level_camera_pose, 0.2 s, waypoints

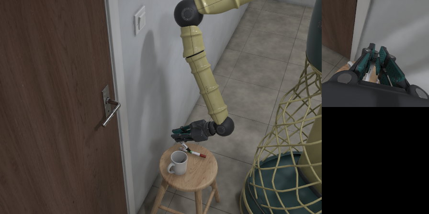R 76 1280 1168, -81 52 25, 19 -17 97, 14. Camera 1964, 0 69 73, 100 0 0
R519820542419552525519483597014

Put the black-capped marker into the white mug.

R514820546416538539541495591000
